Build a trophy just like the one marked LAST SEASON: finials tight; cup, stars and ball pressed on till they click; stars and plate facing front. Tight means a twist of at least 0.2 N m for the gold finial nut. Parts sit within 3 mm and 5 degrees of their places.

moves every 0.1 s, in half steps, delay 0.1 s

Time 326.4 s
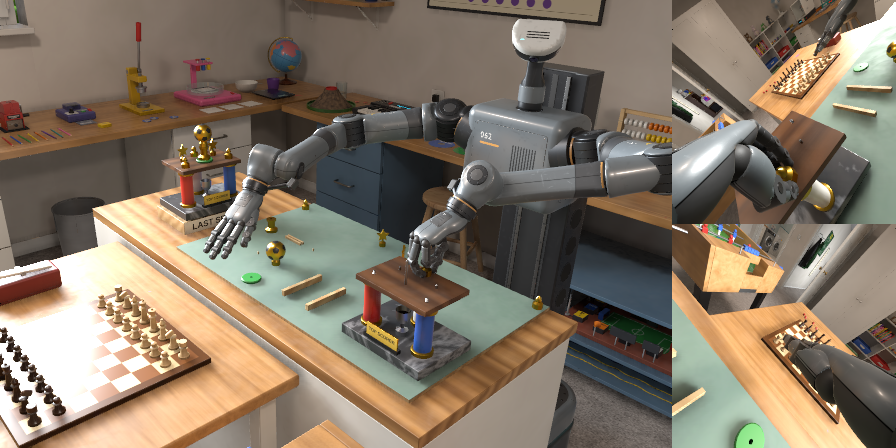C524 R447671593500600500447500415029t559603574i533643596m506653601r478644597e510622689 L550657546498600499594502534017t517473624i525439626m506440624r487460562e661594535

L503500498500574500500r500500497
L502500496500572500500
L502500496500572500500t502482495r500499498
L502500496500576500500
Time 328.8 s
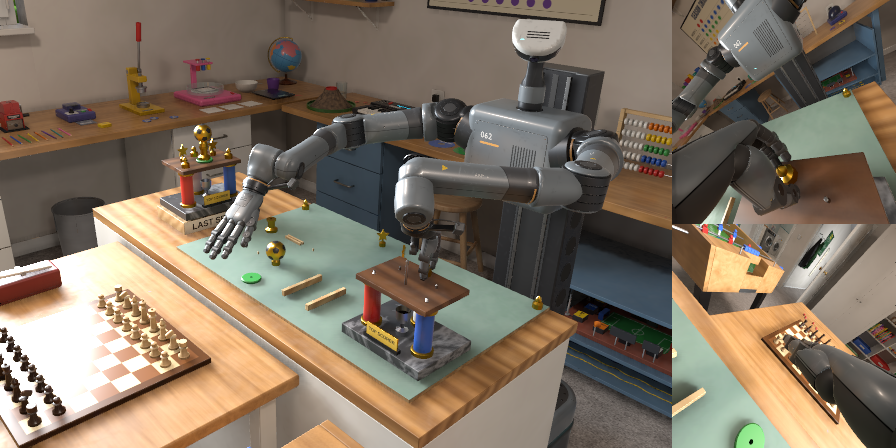C524 R448670593500600500447500415029t559603574i533643596m506653601r478644597e510622689 L550657546501600504468504405031t517477624i526429625m506430625r487460565e623607541

hold
hold
L500500500500458500500e537494483
L500500500499418498500
L503500498500404500500e594484469
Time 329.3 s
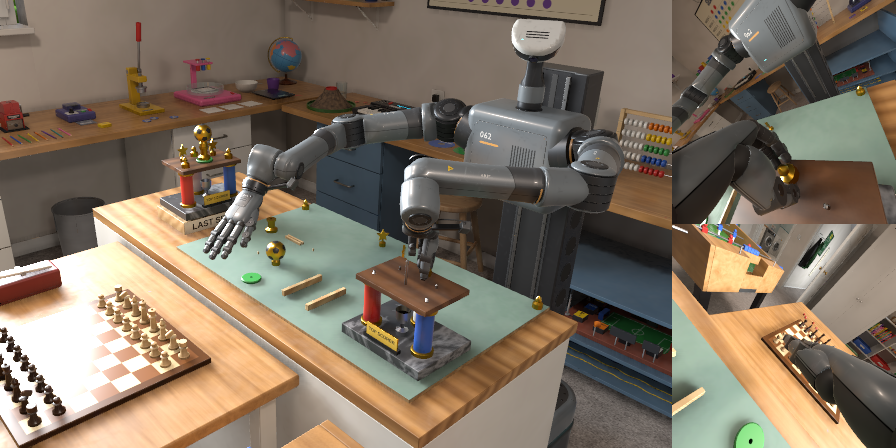C524 R447671593500600500447500415029t559603574i533643596m506653601r478644597e510622689 L550657546501600503489503401031t517477623i526430625m506430624r487460567e626606540

L504498499501404502500
L503498501501404502500
L500500500501404502500e591466492
L500500500501404502500
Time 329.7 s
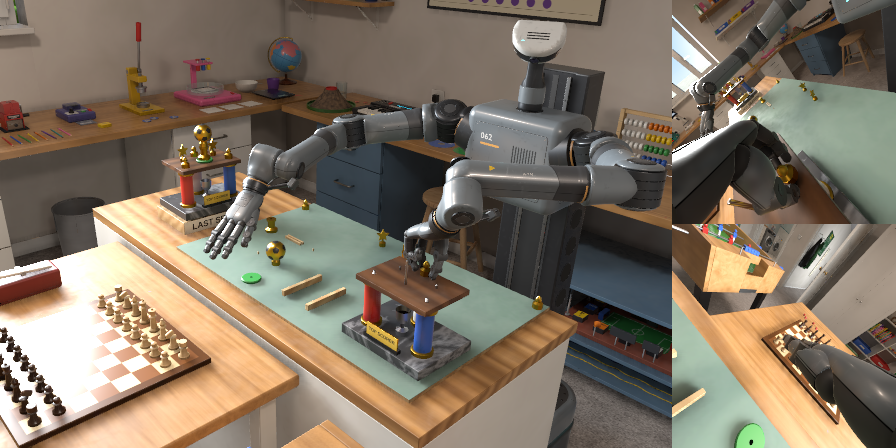C524 R448670593500600500447500415029t559603574i533643596m506653601r478644597e510622689 L550657546499600502558502419030t517477623i526430625m506430624r487460567e646602534

L502498499501406502500
L503500501501414502500
L499498503499422503500
L499498503499426503500
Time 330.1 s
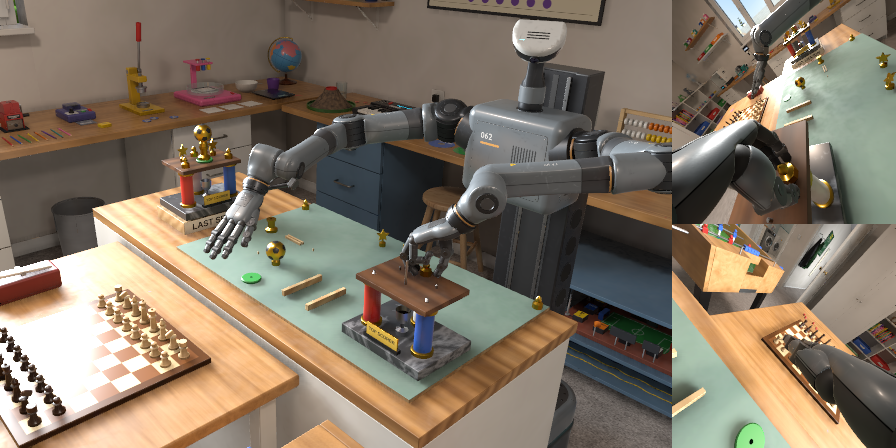C524 R448670593500600500447500415029t559603574i533643596m506653601r478644597e510622689 L551657546499600501596502473030t517477623i526430625m506430624r487460567e661594535

L498500504501428502500e515514497
L499500503501428502500e500536493
L500500500498420501500
L500500500498410501500
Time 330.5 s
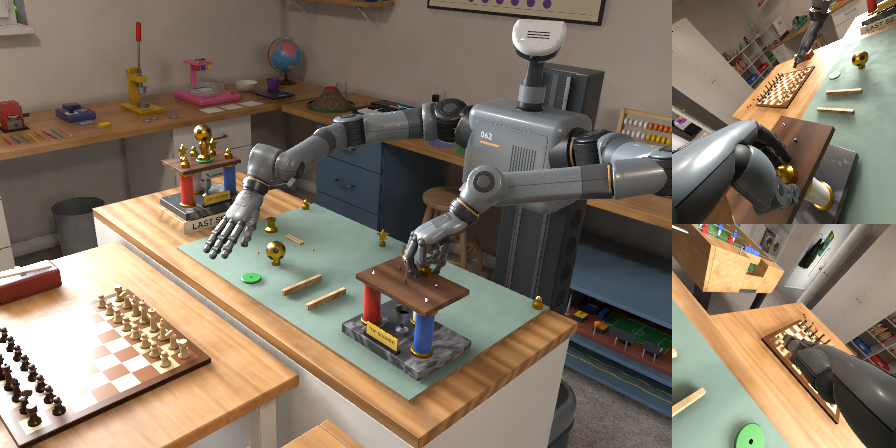C524 R448670593500600500447500415029t559603574i533643596m506653601r478644597e510622689 L550657546498600500593502537030t517477623i526430625m506430624r487460567e662597534

L498500501498406501500
L498500501500404500500m500501500
L498500501500404500500t500496500i500505500m500505500
L498500501499406498500e407502511
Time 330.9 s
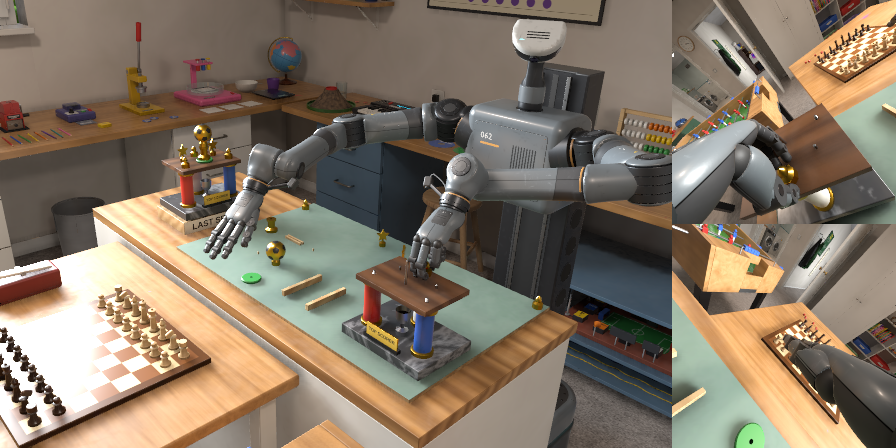C524 R448670593500600500447500415029t559603574i533643596m506653601r478644597e510622689 L550657546498600499553502585030t517477623i526430625m506431624r487460567e652600534

L501500502498432497500t500496500i500505500m500505500
Lt500501500i500505500m500505500
L500500500499494498500i500505500m500505500
L502500499500500500500i500505500m500501500
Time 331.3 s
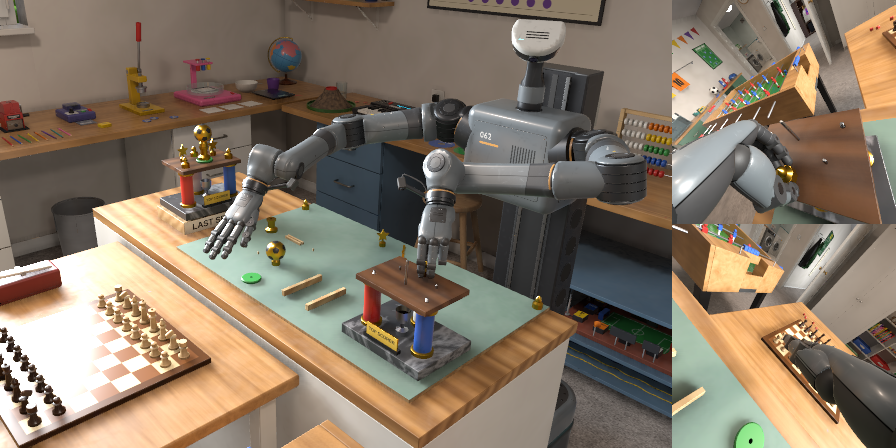C524 R448671593500600500447500415029t559603574i533643596m506653601r478644597e510622689 L550657546499600498516502599022t517476624i525437625m506438625r487460567e638600536

L500500500500530500500t500494499i500502499m500501499
L501500502500570500500t501486497i500504498m500504498r500500497
L503500501500590500500t501481495i499507497m500508497
L503500498500596500500i499508497r500500497e586492496
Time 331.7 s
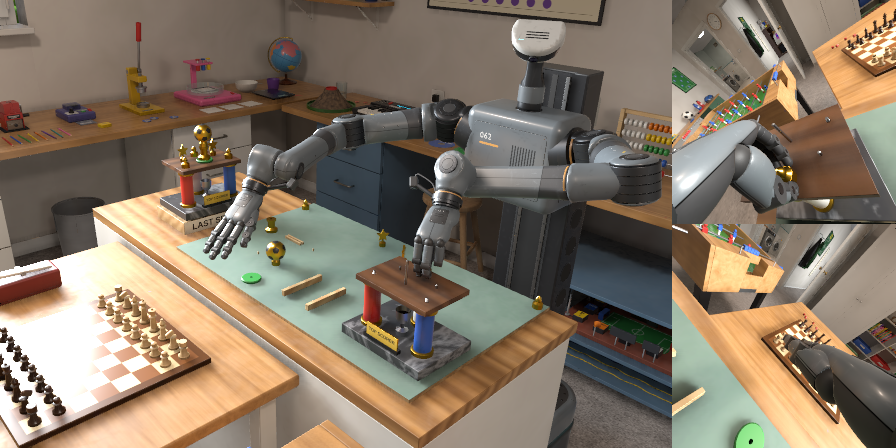C524 R447671593500600500447500415029t559603574i533643596m506653601r478644597e510622689 L550657546499600498548502588019t517473623i525438624m506438624r487460565e645600535

L503500498500596500500t501483495i499509497m500509496r500500497
L502500499500596500500r500500497
L501500497500592500500r500500497
L502498496501584502500t500483496m500508497r500500497
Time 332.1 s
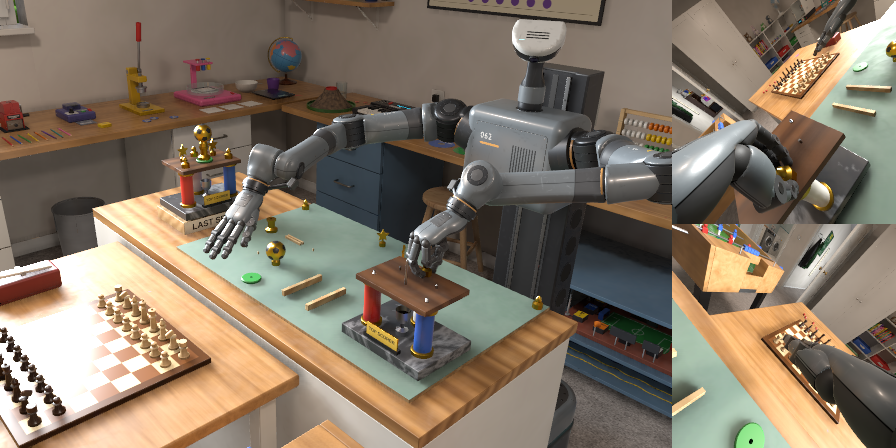C524 R448670593500600500447500415029t559603574i533643596m506653601r478644597e510622689 L550658546499600499594502533018t518472623i525438624m506439624r487460561e661599534

L502498496501580502500
L501500494500578500500r500499498
L499500496500578500500
L499500496500582500500e461534492
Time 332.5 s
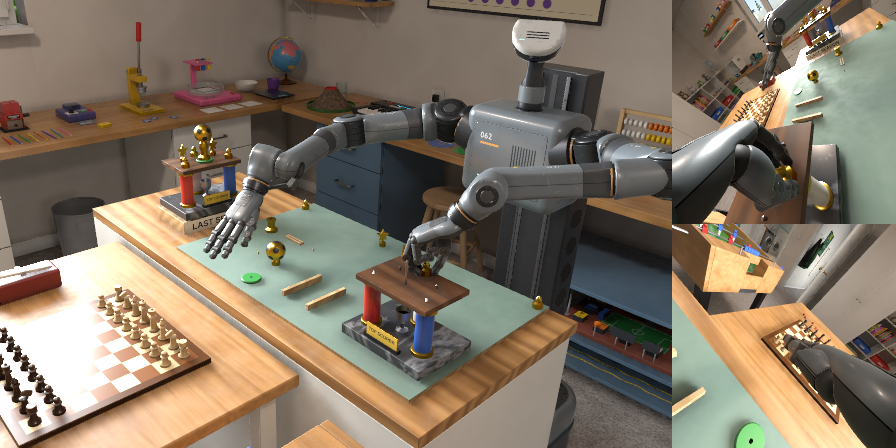C524 R448670593500600500447500415029t559603574i533643596m506653601r478644597e510622689 L550657547498600501594502466018t518472624i525438624m506438624r487459558e661598534

L499500496503588501500t499484495r500499499
L499500496503592501500
L498500497500596500500
L498500497500598500500e401524510
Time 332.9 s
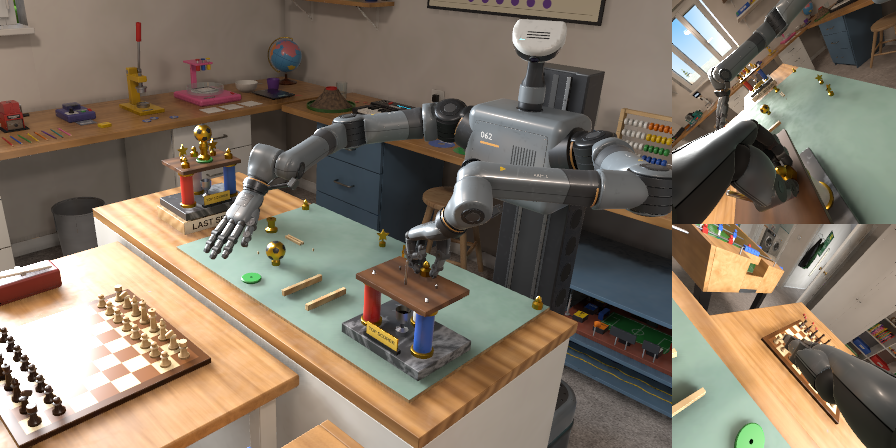C524 R448670593500600500447500415029t559603574i533643596m506653601r478644597e510622689 L551657546498600503559503419017t518471623i525437624m506438624r487458557e652605533

L498500497502596499500
L497500499500596500500e398500527
L497500499499596498500t498486496r500499499
L497498499499568498500t499494499i500504499m500504499
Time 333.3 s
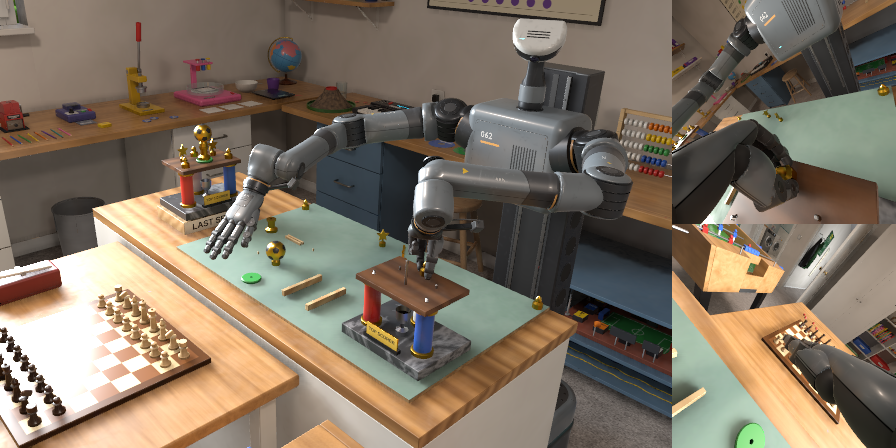C524 R448671593500600500447500415029t559603574i533643596m506653601r478644597e510622689 L551657546500600504490504401017t518471623i525437624m506438625r487458557e632608537

L497498499499528498500t501500500i500499500m500499500r500501500
Lt500501500i500499500r500501501
Lt500501500i500499500m500498500
Lt500502500i500499500m500498500
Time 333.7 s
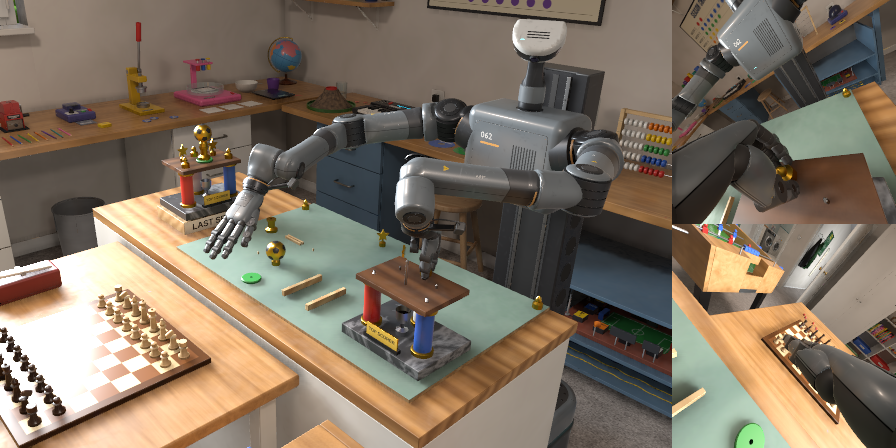C524 R448670593500600500447500415029t559603574i533643596m506653601r478644597e510622689 L551657546501600503469503405021t518473624i525435625m506436625r487458557e623608541

Lt500504500i500497500m500497500
Lt499504500i500495500m500495500r500501504
Lt499502500r500501505
Lt499500500i500498500r500501506
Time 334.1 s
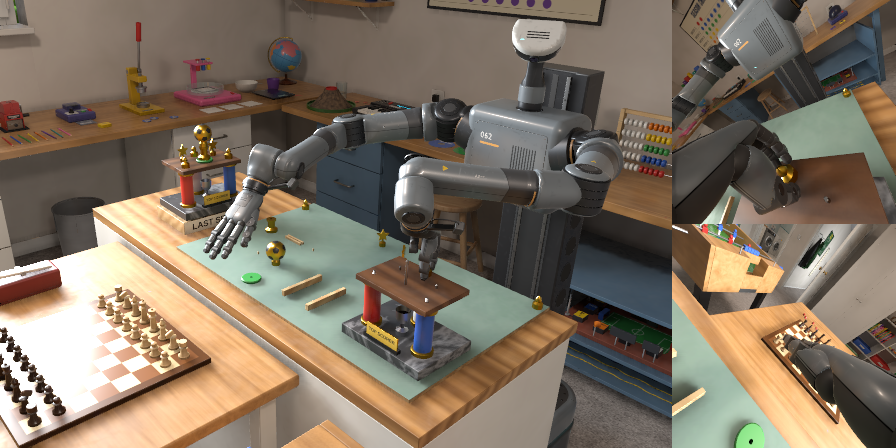C524 R448670593500600500447500415029t559603574i533643596m506653601r478644597e510622689 L550657546501600503469503405029t518477624i526431625m506432625r487459560e623608541

Lr500501505
Lr500500504
hold
hold
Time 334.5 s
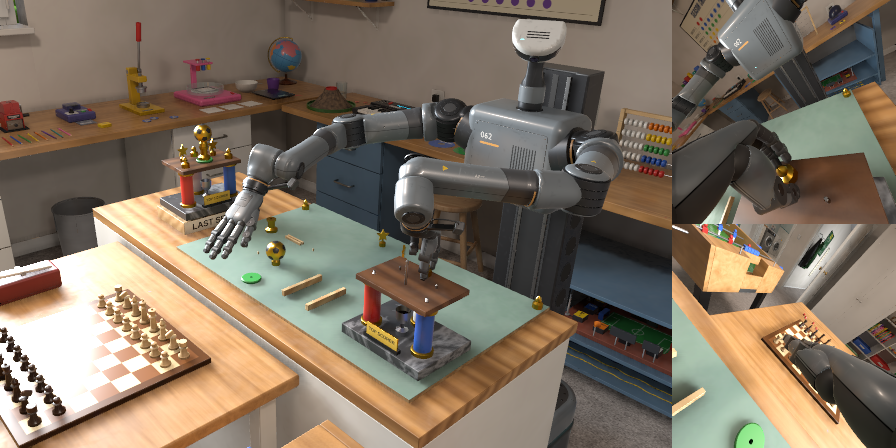C524 R448671593500600500447500415029t559603574i533643596m506653601r478644597e510622689 L550657546501600503469503405030t517476624i526430625m506430625r487460566e623608541

L500500500500458500500r500500501e537496483
L500500500500416500500
L504500499501402502500e598486466
L504498499501400502500
